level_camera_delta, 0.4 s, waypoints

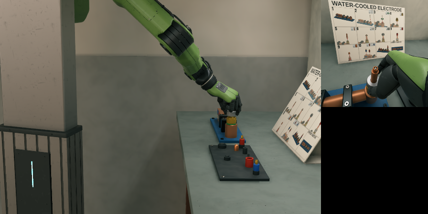R 272 450 1970, 24 89 38, 86 0 -52, 16, tips 14 25 124, 15 68 125, 7 44 63, -10 41 57. Base. Camera 560, 0 22 98, 100 -1 0

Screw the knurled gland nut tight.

R499500498500501500484t512531489i505470488m500500500r500500500 B500500500
